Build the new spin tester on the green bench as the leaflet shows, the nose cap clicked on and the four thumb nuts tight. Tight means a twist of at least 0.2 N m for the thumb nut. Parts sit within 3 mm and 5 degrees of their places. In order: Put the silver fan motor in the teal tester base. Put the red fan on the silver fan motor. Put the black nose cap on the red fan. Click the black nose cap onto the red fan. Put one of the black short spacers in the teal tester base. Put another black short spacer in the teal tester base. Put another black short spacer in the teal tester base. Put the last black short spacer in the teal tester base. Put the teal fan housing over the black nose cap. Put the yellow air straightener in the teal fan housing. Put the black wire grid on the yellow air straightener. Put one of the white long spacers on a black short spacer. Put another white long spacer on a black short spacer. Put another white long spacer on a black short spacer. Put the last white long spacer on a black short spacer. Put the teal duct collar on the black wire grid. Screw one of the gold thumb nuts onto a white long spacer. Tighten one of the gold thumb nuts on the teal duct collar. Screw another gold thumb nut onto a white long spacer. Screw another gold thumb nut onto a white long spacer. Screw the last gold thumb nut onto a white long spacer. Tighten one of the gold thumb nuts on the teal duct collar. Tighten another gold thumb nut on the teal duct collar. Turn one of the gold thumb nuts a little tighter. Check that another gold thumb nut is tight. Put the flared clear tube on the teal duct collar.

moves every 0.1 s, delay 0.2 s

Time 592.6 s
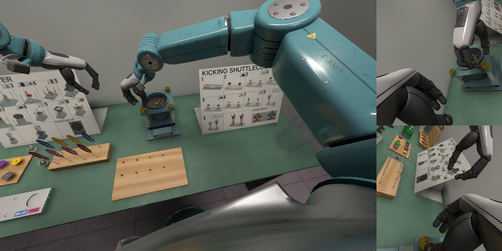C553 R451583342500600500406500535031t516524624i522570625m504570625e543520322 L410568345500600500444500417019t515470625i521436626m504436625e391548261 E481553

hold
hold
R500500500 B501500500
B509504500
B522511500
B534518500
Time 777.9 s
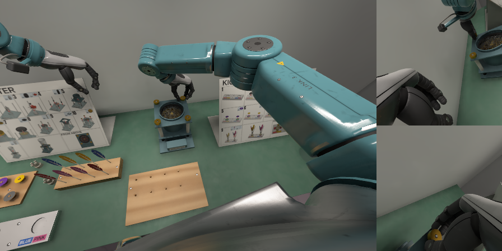C553 R493592362501600501587499550021t516528624i522563625m504565625e537534322 L410568344500600500444500417019t515470625i521436626m504436625e391548261 E481553

hold
Ri500501500
hold
hold
R500498500500497500500
R500497500500493500500
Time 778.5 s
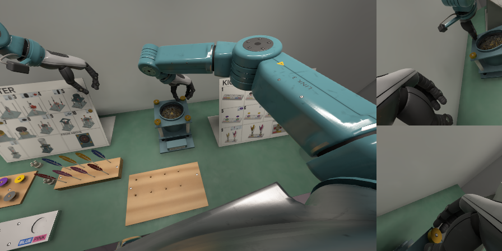C553 R492592362500600500587500550031t515524624i521570625m504570625e537534322 L410568344500600500444500417019t515470625i521436626m504436625e391548261 E481553

R500496500500488500500
R500496500500482500500e516491503
R500497500500472500500
R500499500500463500500
R500501499499459500500e537491504
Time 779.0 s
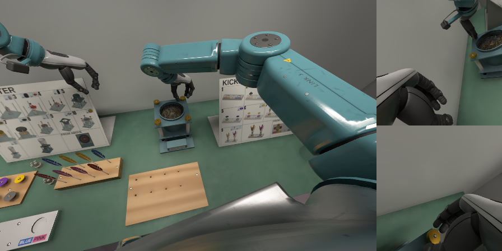C553 R492591362500600500577499564031t515524624i521570625m504570625e541532323 L410568344500600500444500417019t515470625i521436626m504436625e391548261 E481553

R500500500499458500500
R500500499500458500500
R500499499500458500500e538497497
R501500499500458500500
R501500499499458500500
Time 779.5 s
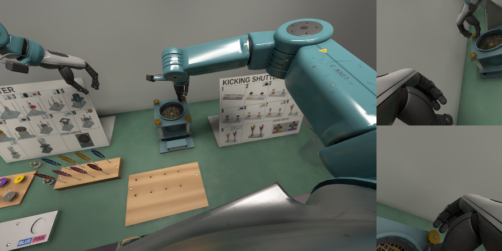C553 R492590361501600500515499599031t515524624i521570625m504570625e560528325 L410568344500600500444500417019t515470625i521436626m504436625e391548261 E481553

R501502499499458500500e531501495
R500500501499458501500
R500499500499459501500
R501499500500460501500
R501500500500461500500
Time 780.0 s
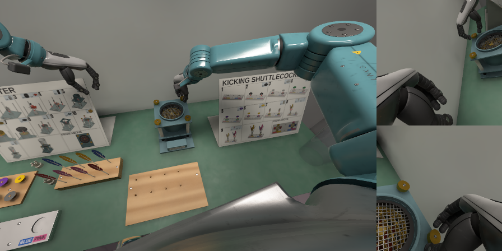C553 R493591361501600500441500581031t515524624i521570625m504570625e576528323 L410568344500600500444500417019t515470625i521436626m504436625e391548261 E481553

R501500501500461500500
R500500501499460500500
R500501500500459500500
R500501499500464500500
R500502499500473500500
